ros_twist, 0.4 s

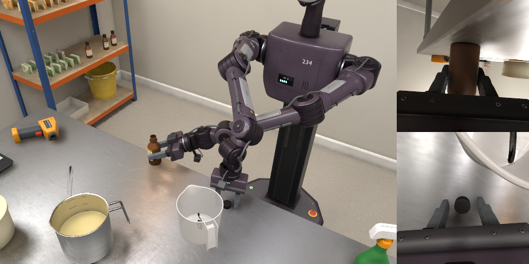R 651 -11 914, 9 2 -100, 26 -96 0, 50. L 604 -347 949, 43 -82 -38, 88 47 0, 46. Camera 1388 319 1804, -69 -41 -60, -52 85 1

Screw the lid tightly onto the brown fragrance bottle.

right_twist: {linear: {x: -0.001, y: 0.001, z: -0.001}, angular: {x: 0.00, y: 0.00, z: 0.00}}
right_gripper: {position: 0.012}
left_twist: {linear: {x: 0.000, y: 0.000, z: 0.000}, angular: {x: 0.00, y: 0.00, z: 0.00}}
left_gripper: {position: 0.036}
